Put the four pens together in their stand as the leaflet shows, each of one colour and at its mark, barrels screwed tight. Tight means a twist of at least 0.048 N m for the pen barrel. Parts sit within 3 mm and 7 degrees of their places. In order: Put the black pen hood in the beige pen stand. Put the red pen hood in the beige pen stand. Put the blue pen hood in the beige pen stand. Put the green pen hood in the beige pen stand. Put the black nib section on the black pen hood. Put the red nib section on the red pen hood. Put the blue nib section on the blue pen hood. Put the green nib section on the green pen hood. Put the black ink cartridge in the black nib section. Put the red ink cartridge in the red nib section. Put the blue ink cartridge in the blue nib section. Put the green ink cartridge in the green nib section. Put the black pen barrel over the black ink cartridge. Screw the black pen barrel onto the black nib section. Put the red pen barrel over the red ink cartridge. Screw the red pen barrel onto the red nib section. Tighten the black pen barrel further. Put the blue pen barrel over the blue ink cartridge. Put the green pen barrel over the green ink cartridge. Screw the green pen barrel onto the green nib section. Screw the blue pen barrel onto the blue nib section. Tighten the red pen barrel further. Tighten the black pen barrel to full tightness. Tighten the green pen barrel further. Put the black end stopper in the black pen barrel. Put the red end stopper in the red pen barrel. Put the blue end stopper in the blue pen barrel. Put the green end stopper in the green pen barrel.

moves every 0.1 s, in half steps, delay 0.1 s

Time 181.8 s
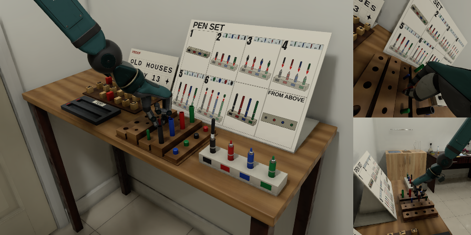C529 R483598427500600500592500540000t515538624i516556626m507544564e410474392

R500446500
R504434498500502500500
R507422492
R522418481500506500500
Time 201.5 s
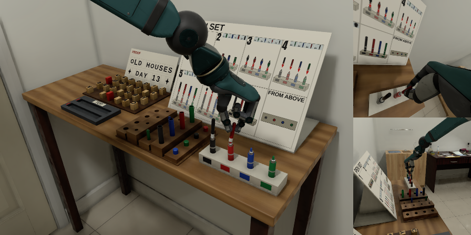C529 R528583391493600503600507505000t516535624i516554626m507545562e427485377

R494500501498496492500
R496500502499496494500
R498500501498496496500
R498500501499498498500
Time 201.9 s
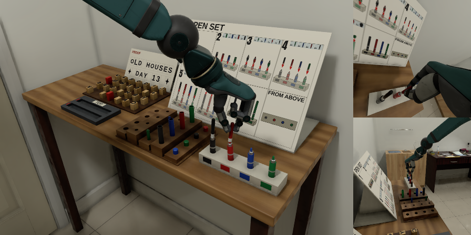C529 R527583391499600501600501508000t516535624i516554626m507545562e425483377

hold
hold
hold
hold
hold
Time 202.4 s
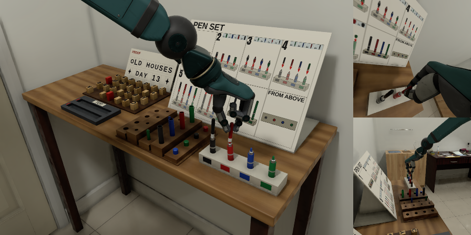C529 R527583391499600501600501509000t516535624i516554626m507545562e425483377

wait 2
R500500500499500498500
R500500500499498498500
R499498498498498496500
R499498498498498496500
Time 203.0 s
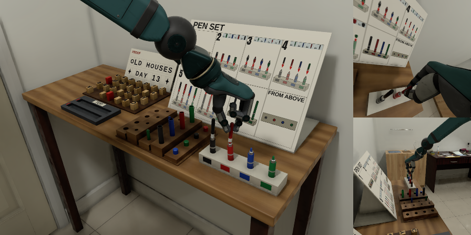C529 R527583391500600500600500509000t516535624i516554626m507545562e425483377

R497498499497496495500
R498500501497496495500
R498500501498496492500
R498500501498496492500
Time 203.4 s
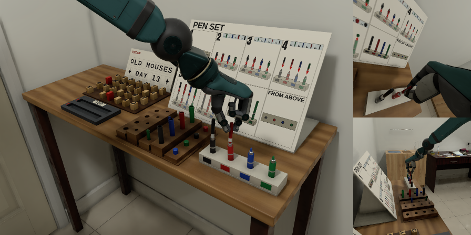C529 R527583391504600499599496512000t516535624i516554626m507545562e424482377

R498500501497496495500
hold
R500500500499498498500
hold
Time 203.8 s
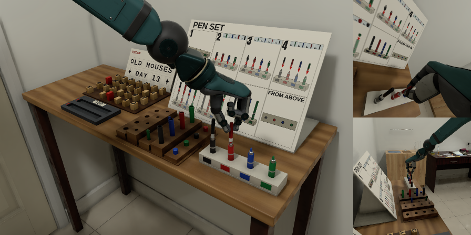C529 R527583391508600498599493514000t516535624i516554626m507545562e423482377

hold
hold
hold
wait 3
Rt501511497i502488496
